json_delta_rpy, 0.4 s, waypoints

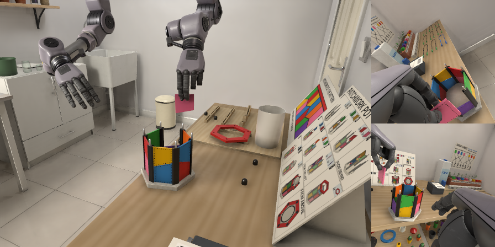R 351 12 183, -16 43 -89, 63 73 24, 96, tips 15 -12 123, 26 105 124, 5 106 125, -16 106 122, -40 102 103. L 270 302 216, 0 0 -100, -97 -26 0, 0, tips 15 -38 124, 21 -53 125, 5 -52 125, -12 -43 56, -28 -40 51. Base. Camera 924 581 426, -85 -35 -39, -39 92 2

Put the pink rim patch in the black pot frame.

{"right": {"position": {"x": -1.3, "y": 0.2, "z": -0.4}, "thumb": {"thumb_x": -0.1, "thumb_y": 0.1, "thumb_z": 0.0}, "index": {"index_x": 0.0, "index_y": -0.1, "index_z": 0.0}, "middle": {"middle_x": 0.0, "middle_y": -0.1, "middle_z": 0.0}, "ring": {"ring_x": 0.0, "ring_y": -0.1, "ring_z": 0.0}}, "left": {"position": {"x": -1.2, "y": 0.2, "z": -0.2}, "thumb": {"thumb_x": 2.1, "thumb_y": -14.9, "thumb_z": -5.6}, "index": {"index_x": -1.0, "index_y": 7.8, "index_z": -3.0}, "middle": {"middle_x": 0.0, "middle_y": 6.2, "middle_z": -3.0}, "ring": {"ring_x": 0.2, "ring_y": -0.1, "ring_z": 0.0}, "little": {"little_x": 0.4, "little_y": 0.7, "little_z": 0.5}}, "base": {"forward": 54.9, "left": -16.1, "turn_left": 0.0}}
